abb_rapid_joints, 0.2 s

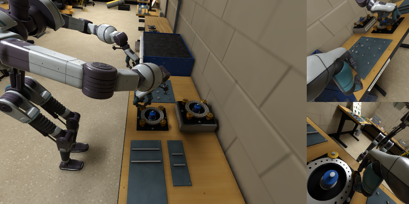R joints 106 22 -107 74 113 -99 -143, 683 -96 853, 0 1 -100, -97 -22 0, 6, tips 24 39 134, 26 77 136, 9 54 92. L joints 46 67 -35 123 54 -59 22, 604 294 904, 0 0 -100, -91 42 0, 9, tips 24 -37 133, 27 -79 135, 8 -54 93. Torso joints 483. Base. Camera 655 -836 1554, 10 74 -66, 99 -6 8
T_ROB_R: MoveAbsJ [106.2,22.0,-106.8,73.7,112.7,-99.0,-142.8], vmax, fine, tool0;
T_ROB_R: g_MoveTo 5.9;
T_ROB_R: Set_thumb [24.0,39.4,133.5];
T_ROB_R: Set_index [26.4,77.4,135.8];
T_ROB_R: Set_middle [8.9,54.1,92.4];
T_ROB_L: MoveAbsJ [46.1,67.3,-35.2,123.4,54.1,-58.5,22.4], vmax, fine, tool0;
T_ROB_L: g_MoveTo 9.0;
T_ROB_L: Set_thumb [24.2,-37.3,133.0];
T_ROB_L: Set_index [26.6,-79.2,135.2];
T_ROB_L: Set_middle [8.2,-54.3,93.1];
Set_torso [482.7];
Set_base [0.0,0.0,0.0];

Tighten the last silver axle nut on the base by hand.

T_ROB_R: MoveAbsJ [106.4,21.8,-107.1,73.7,112.5,-99.1,-142.2], vmax, fine, tool0;
T_ROB_R: g_MoveTo 5.8;
T_ROB_R: Set_thumb [24.1,39.5,133.5];
T_ROB_R: Set_index [27.3,77.6,135.9];
T_ROB_R: Set_middle [8.9,54.1,92.5];
T_ROB_L: MoveAbsJ [46.1,67.4,-35.1,123.4,54.2,-58.4,22.4], vmax, fine, tool0;
T_ROB_L: g_MoveTo 8.9;
T_ROB_L: Set_thumb [24.3,-36.6,133.3];
T_ROB_L: Set_index [26.6,-79.0,135.2];
T_ROB_L: Set_middle [8.0,-54.4,93.0];
Set_base [0.1,0.0,0.0];
